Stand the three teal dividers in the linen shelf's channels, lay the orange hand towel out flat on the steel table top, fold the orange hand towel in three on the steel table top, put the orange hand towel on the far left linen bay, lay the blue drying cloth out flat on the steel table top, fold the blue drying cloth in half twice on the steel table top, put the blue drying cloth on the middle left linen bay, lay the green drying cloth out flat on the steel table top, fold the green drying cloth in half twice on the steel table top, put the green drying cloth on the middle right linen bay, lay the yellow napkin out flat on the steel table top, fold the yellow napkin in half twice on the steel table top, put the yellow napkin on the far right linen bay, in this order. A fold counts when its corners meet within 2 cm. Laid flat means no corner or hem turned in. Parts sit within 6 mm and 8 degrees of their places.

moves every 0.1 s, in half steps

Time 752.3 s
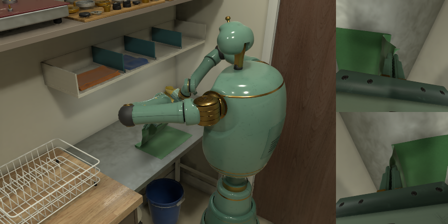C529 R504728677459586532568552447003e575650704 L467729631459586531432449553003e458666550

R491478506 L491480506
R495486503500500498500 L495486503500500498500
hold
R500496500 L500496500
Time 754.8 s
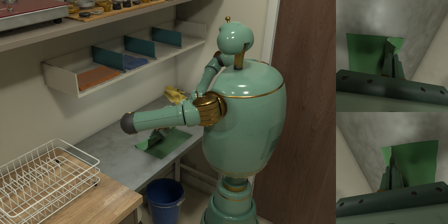C529 R512742671455582535565557450003e573661703 L476742624456583535435444551003e460674549

R516520490e495514497 L514520488500500502500
R512516491500500502500e497510497 L510516491
R509512494 L507512494500500502500
L503506497
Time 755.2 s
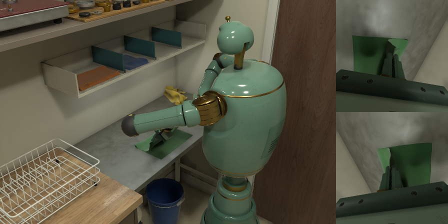C529 R515745669455582535564558450003e573663702 L478746623455582535436443551003e461677549

hold
hold
hold
hold
R503504497 L503502497
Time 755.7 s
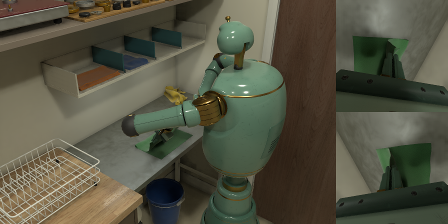C529 R515745669455582535564558450003e573664702 L478746623455582535436443551003e461678549

R507510496 L507508494502500501500
R509514494502500501500 L511514493
R512518491 L512516491
R516522490501500504500 L512520489500500502500
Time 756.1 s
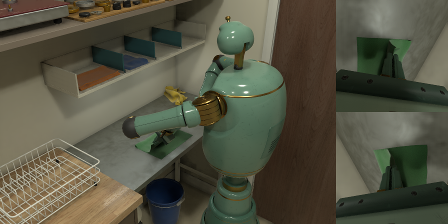C529 R516748668454581536564558450003e573667702 L479748621454581536436442550003e462680549

R516522492503500503500e512534499 L514524488503500503500
R516524490e518544499 L515524488
R516526490502500501500 L515524488502500501500
R516526490 L515524488
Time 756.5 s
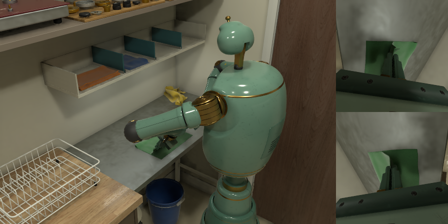C529 R520754666453580538563560451003e575675701 L483754619453580537437440549003e463685548

R514524490500500502500 L514526488500500502500
R514522490501500504500 L512524491501500504500
R514520490 L514522490
R510516491 L511516493
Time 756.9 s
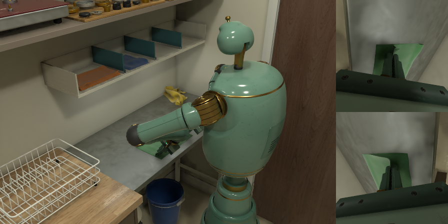C529 R523759664452579538562562451003e576680700 L486759617451579538438439549003e465689548

R505512495 L507512494
R503506497 L503506497
hold
hold
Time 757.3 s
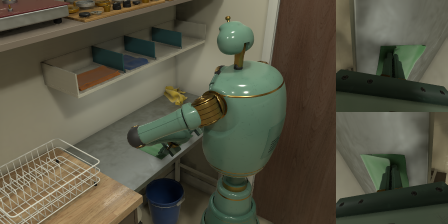C529 R524761663451579538562562451003e576681699 L487761616451579538438439549003e466690548

hold
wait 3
R504498499500500498506 L501498498500500498505
R506498499499500496511 L503496497497500497510
R503496497497500495500 L503496497497500495500
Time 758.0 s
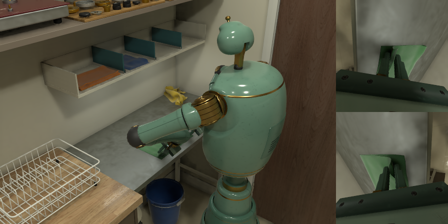C529 R524761663453580538563560451014e576681700 L487761616452580537437440549013e466690547

R503496497495500495506 L504496499497500495507e495490505
R503498497497500495500 L503498497497500495500e496490507
R503498497497500497500 L505498497497500497500
L503498497498500499500
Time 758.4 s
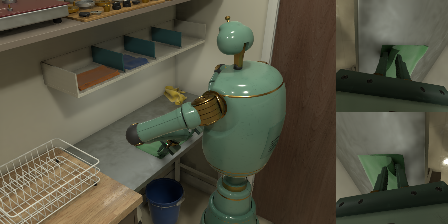C529 R525760663455582535565557449020e576680700 L488760615455582535435443551020e465688548

hold
hold
R500502500490500486505 L498502500491500488505
R500504500481500474500e489460507 L498502499481500476500
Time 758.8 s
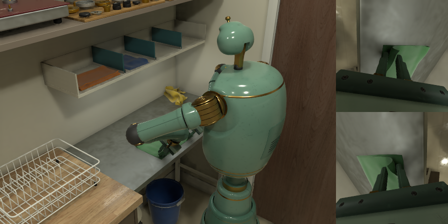C529 R525760662459585533567553448025e576678701 L488761615458585532433447553020e464687548

R501504498476500471500e487458507 L501502496476500471500
R506504492476500471503e491466504 L507504494476500469508
R510504491478500472500e493474504 L513504493478500471500
R514504488479500476500 L516502490481500474500
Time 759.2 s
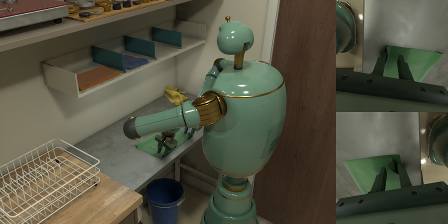C529 R526761661478596518576528441028e574671702 L489761614478596517424473559028e462681550

R517504485482500480500 L517502485482500480500
R515502488485500483500 L517500487488500485500
R515500486488500486500 L517500487490500486500
R515500486491500490505 L515500488491500488505
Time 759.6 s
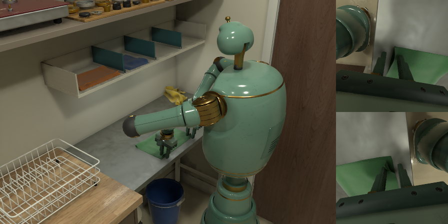C529 R529762659490599507578512439028e573669702 L492762612490599508422488561028e462679551

R517500485494500491500 L515500488494500491500
R517500487 L517502487497500495497
R517500487500500498497 L517502485498500499500
R517500485 L517498485
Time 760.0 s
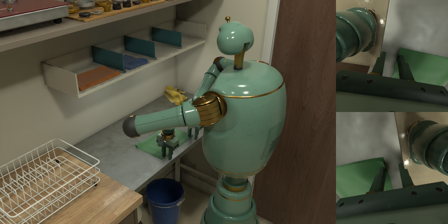C529 R533762656495600504579506439030e573669702 L496762608496600503421495562030e462680551

R515496486 L514494488
R512488491 L510492491
R509478496 L509482494
R505472497 L505472497
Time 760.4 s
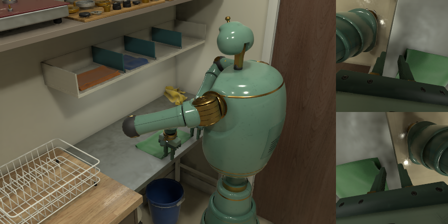C529 R535760654495600504579506439030e574668702 L498760607496600503421495562030e461679550

R503468497 L503468497
R500470500 L503472497
R500482500 L502482500
hold
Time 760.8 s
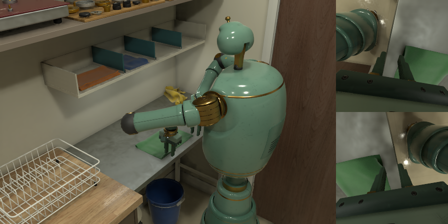C529 R536754653495600504579506439030e574664703 L499755606496600503421495562030e460675550

hold
hold
R497500505 L500498500500498500503
R494500510500500500505 L500498500500496500509
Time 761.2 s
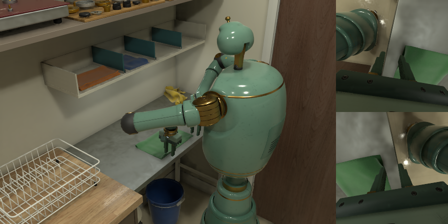C529 R535754654496600504579506439033e574664703 L499754606496600503421495561039e460675550

R493500514 L500498502500496500500
R492500517500500498500 L502498501500494500507
R490502519 L501496504500492500500
R488504519498500499500 L501496504500492500506
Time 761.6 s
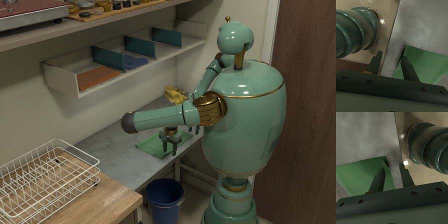C529 R533755658497600503579505439035e575663704 L499754607496600503418495557052e460675551

R490504519 L501496504500492500500
R492506517 L501494506500490500500
R493512514 L502492508500488500500
R495518512 L500494508500486500500
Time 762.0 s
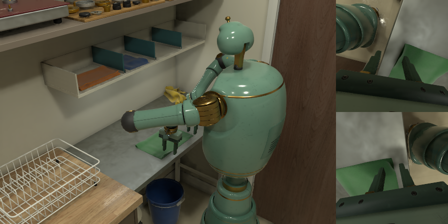C529 R531757662497600502579504439035e576664704 L499753608495600503414495550052e460674552

R498522509 L501494510500484500500
R501524504 L501494512500482500500
R504522499 L503494512500482500500
R507516496 L503496514500482500500
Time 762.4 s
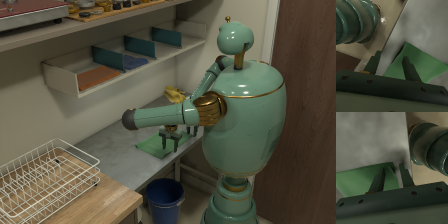C529 R531762662497600503579504439035e577668704 L499752611495600502408495538052e461673555

R515510492 L501496512500480500500
R520506491 L501496512500480500500
R522502490 L502494516500478500500
R520498491 L504494517500478500500
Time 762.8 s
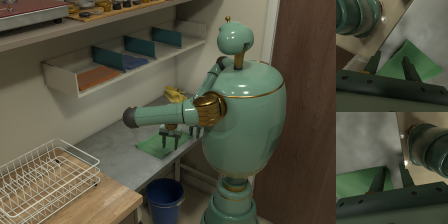C529 R536763660497600503579504439035e578669704 L499751614495600501403495523052e461673558

R513492495 L506496517500482500500
R505486497 L506498515500486502500
R500478500 L503498512500490502500
R498474500 L502498508500492500500
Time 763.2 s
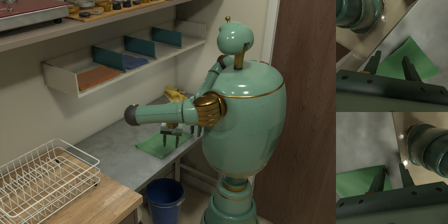C529 R537760660497600503579504439035e579667705 L500750617494600500401494513052e462672562

R498478500 L503498503502494500500
R498484500 L502498501502494500500
R500490500
hold
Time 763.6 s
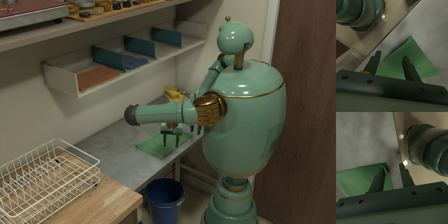C529 R536757660497600503579504439035e579665705 L501750618495600501401494509052e462672562

hold
hold
R493494506500494500500 L502498501500496500500
R486490516502486500504 L503498503500492500500
R478484526502480500500 L504496509500488500500
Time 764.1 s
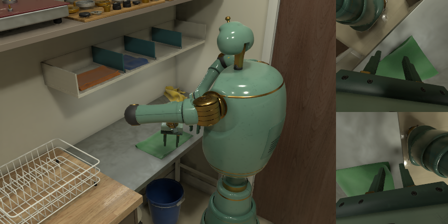C529 R535756661497600503581504441035e579664705 L501750618495600501400494507052e463672563

R471482532502474501507 L507494513500484500500
R468480535502468501500 L509492518500480500500
R466478536502464500504e496478499 L509492520500476500500
R463478534502464501500 L514494521500476500500
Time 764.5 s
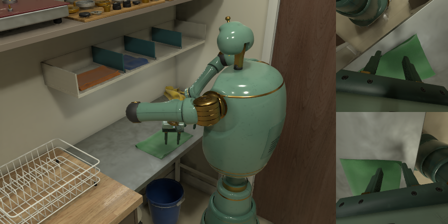C529 R528752669496600503593505463046e579660706 L503749622495600500400495492052e464671567

R463482532504464501503 L514496523500476500500
R467486531504464501500 L517498525500478500500
R469488531502462501503 L517496527500476500500
R470490528502464501500 L518498529500476500500
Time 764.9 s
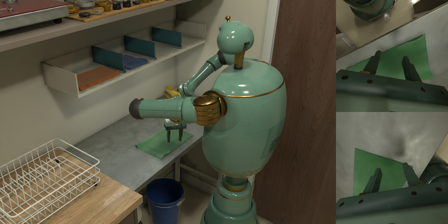C529 R520748676494600504599506490052e578658705 L506748628495600498404494474052e467670574

R470494526504464501500 L518498529500476500500
R469496524504464501500 L520500530502476500500
R466498521502462501500 L521500534502476500500
R467502517502464501500 L524502537500474500500
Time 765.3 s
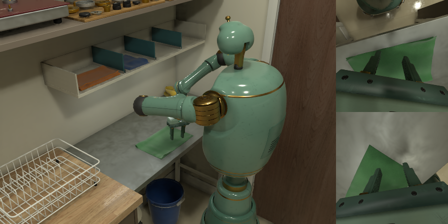C529 R513748681493600504598507518052e576660704 L510748634495600498410495457052e471670581

R467504515502464501500 L527504543500474500500
R467504515504464501500 L530504546500474500500
R466504511504464501500 L533504547502474500500
R467506506502464501500 L533506547502474500500
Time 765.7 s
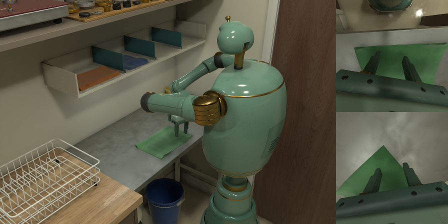C529 R506748684491600504591506541052e572663702 L515749643496600496419494441052e479671590

R469506506502464501500 L531506548500476500500
R472508505503464503500 L529506550500476500500
R478510502502464501500 L529508548502476500500
R484514500502468501500 L526516545502482501500
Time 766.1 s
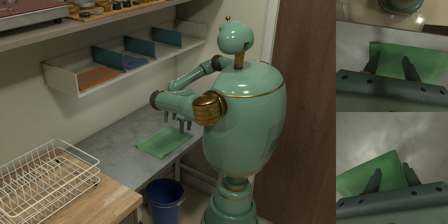C529 R499751685489599503574506567052e569666700 L522751655497600495433494426052e489673599

R487522499502474501500 L523520542502488501500
R491520498502480501500e490512492 L517520535502494500500
R494516500502486501500e493506496 L512516524502496500500
R496508501500492502500 L505510511
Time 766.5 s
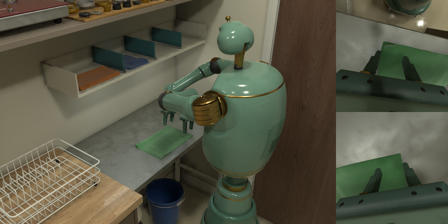C529 R497755685488599503562505578052e567669698 L526755663497600495439495421052e498677604

hold
R502498500500500500500
hold
R500500498
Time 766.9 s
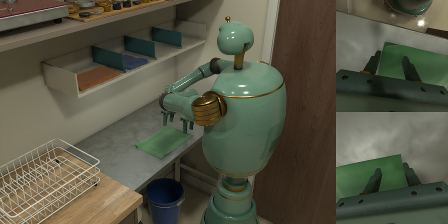C529 R497755685488599502561505579052e567670698 L526756663497600496439495421052e498677604

R500504500 L502504500
R500508502502500500500 L502508500
R503512503 L502512500
R503516503502500500500 L502516500502500500500
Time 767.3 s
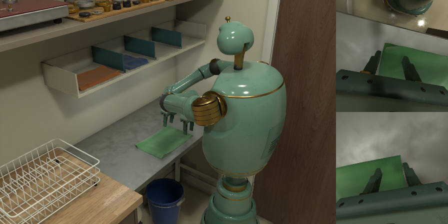C529 R497758686489599503561504579052e567671698 L526758663497600496439495421052e499679604

R503518503 L502520501
R502520501501500498500 L500522502501500498500
R502520500 L500520500
R500516500 L500518498
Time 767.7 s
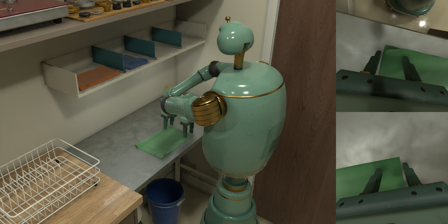C529 R497762686490599504561503579052e566673696 L526763664498600497439496421052e500682603

R500512500 L501514498
R502508500 L500508500
R502504500 L500504500
hold
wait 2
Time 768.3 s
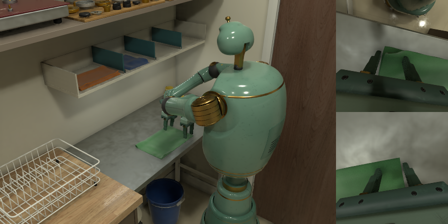C529 R498764686490599504561503579052e566675696 L526764663498600497439496421052e501683603

R498500499500500500496 L500504498502500500496
R497500497500500500492 L500504498502500500492
R497502497 L497504497
R497502497500500500495 L497504497500500500494
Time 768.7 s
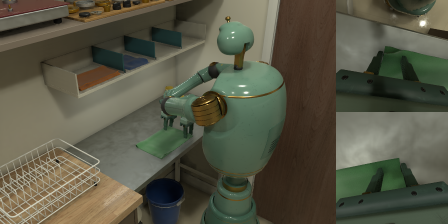C529 R497764686490599504561503579039e565675696 L526764663498600497438497421038e500683603

R497502497 L497504495
R497502497500500500497 L497504495500500500497
R497502495 L497504495
L497504495
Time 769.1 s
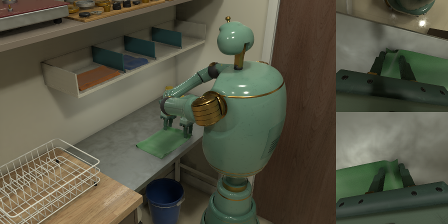C529 R496764685489599504561504579035e565675695 L526764662498600497438496421035e500683602

R500502498
hold
hold
R500502498500500502494 L497504497498500500495
R497502495499500502490 L497504495499500502490
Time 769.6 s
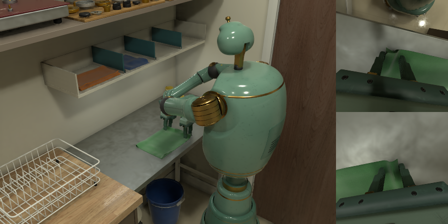C529 R496764685489599504561504579034e565675695 L525764662498600496438496421035e499683602

R497502495 L496504493
R497502495498500500494 L497504495498500500495
R497502495 L495506495
R499502496498500500495 L497506495499500502495
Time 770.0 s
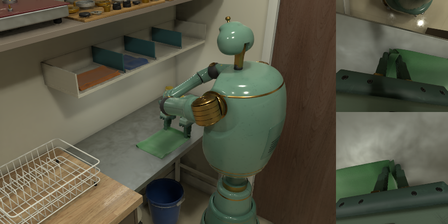C529 R495764684488599502561505579019e565675695 L525764661497600495438494422020e499682602

R499502494499500502500 L496504493
R497502495499500502495 L497504495499500502494
R497502495497500503500 L495504495497500503500
R497502497497500503497 L495504495497500503495
